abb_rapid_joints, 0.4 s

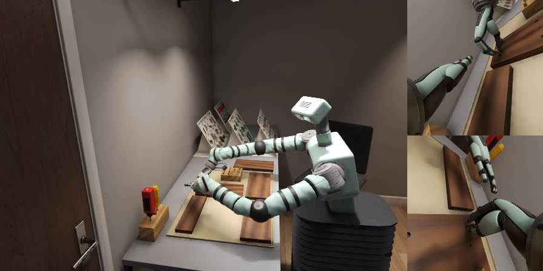R joints 82 33 -54 63 89 -62 13, 693 -38 44, 6 6 -100, 70 71 8, 1, tips 13 33 104, 21 47 105, 5 46 105. L joints 72 38 -39 67 91 -56 -5, 709 95 57, 19 -20 -96, -64 71 -28, 24, tips 47 -87 62, 22 -120 81, 3 -129 86. Torso joints 160. Base. Camera 349 1390 821, 21 -93 -31, -98 -21 -4
T_ROB_R: MoveAbsJ [82.4,32.9,-53.8,62.9,89.0,-61.7,13.1], vmax, fine, tool0;
T_ROB_R: g_MoveTo 1.2;
T_ROB_R: Set_thumb [12.7,32.6,104.3];
T_ROB_R: Set_index [20.6,47.1,105.0];
T_ROB_R: Set_middle [5.5,45.7,105.1];
T_ROB_L: MoveAbsJ [71.7,37.7,-38.9,67.1,90.9,-56.3,-4.8], vmax, fine, tool0;
T_ROB_L: g_MoveTo 24.5;
T_ROB_L: Set_thumb [46.6,-87.4,62.3];
T_ROB_L: Set_index [22.1,-120.1,81.0];
T_ROB_L: Set_middle [3.3,-128.8,86.1];
Set_torso [159.5];
Set_base [0.0,0.0,0.0];

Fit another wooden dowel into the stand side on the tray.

T_ROB_R: g_MoveTo 2.7;
T_ROB_R: Set_thumb [12.7,31.1,104.4];
T_ROB_R: Set_index [20.7,48.1,105.4];
T_ROB_R: Set_middle [5.5,46.4,105.2];
T_ROB_L: g_MoveTo 24.8;
T_ROB_L: Set_thumb [46.2,-87.0,62.3];
T_ROB_L: Set_middle [3.3,-128.5,86.2];
